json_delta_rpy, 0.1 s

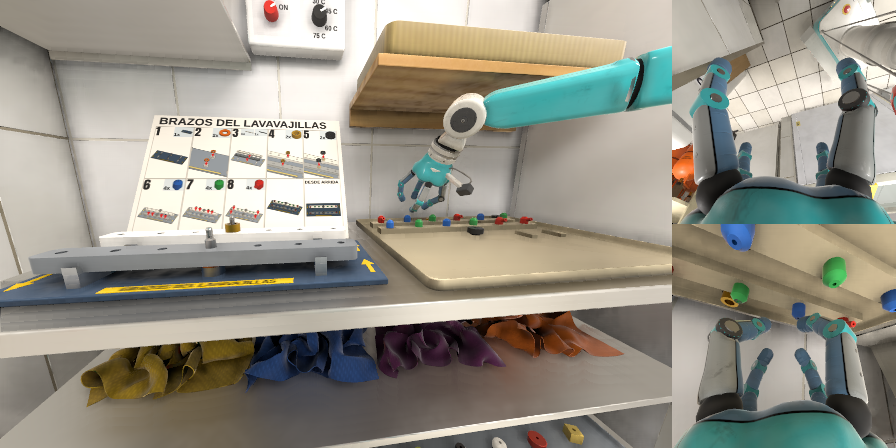R 513 -538 69, 57 -15 -81, 65 68 34, 42, tips 0 -28 123, 28 0 123, 0 28 123, -28 0 123. L 296 340 127, 0 0 -100, 0 -100 0, 126, tips 0 73 123, 73 0 123, 0 -73 123, -73 0 123. Base. Head -34 12. Camera 154 -52 127, 81 -55 -20, -56 -83 0

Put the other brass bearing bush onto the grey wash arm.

{"right": {"position": {"x": 3.1, "y": -18.3, "z": -2.2}, "rotation": {"roll": 1.8, "pitch": 1.7, "yaw": -5.8}, "grip": 0.34}}
